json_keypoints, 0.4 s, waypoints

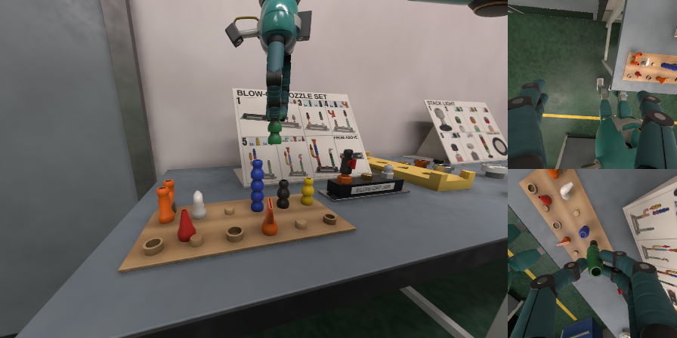R 469 -142 182, 1 0 -100, 89 -45 1, 14, tips 0 -15 145, 12 18 146, -12 15 146. L 464 245 338, 0 0 -100, 0 -100 0, 126, tips 0 75 145, 12 -74 147, -12 -74 147. Base. Head -16 15. Camera 189 -25 161, 93 -26 -26, -27 -96 0
{"right": {"points": [467.2, -142.3, 302.1, 453.5, -134.5, 182.0, 483.9, -150.0, 182.3], "thumb": [0.0, -14.8, 144.9], "index": [11.5, 17.6, 146.4], "middle": [-11.5, 15.3, 146.2]}, "left": {"points": [464.1, 245.1, 458.3, 464.1, 172.1, 338.3, 464.0, 318.2, 338.3], "thumb": [0.0, 75.2, 145.4], "index": [11.5, -74.1, 146.5], "middle": [-11.5, -74.1, 146.5]}, "base": [0.0, 0.0, 0.000], "head": [-0.274, 0.261]}

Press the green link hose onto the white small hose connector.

{"right": {"points": [471.7, -305.0, 296.6, 465.8, -303.4, 176.3, 485.1, -308.5, 176.9], "thumb": [0.0, 1.6, 137.1], "index": [11.5, 2.6, 141.1], "middle": [-11.5, 2.4, 141.1]}, "left": {"points": [464.2, 245.2, 458.1, 464.2, 172.2, 338.1, 464.1, 318.3, 338.2]}, "base": [0.0, 0.2, 0.000]}
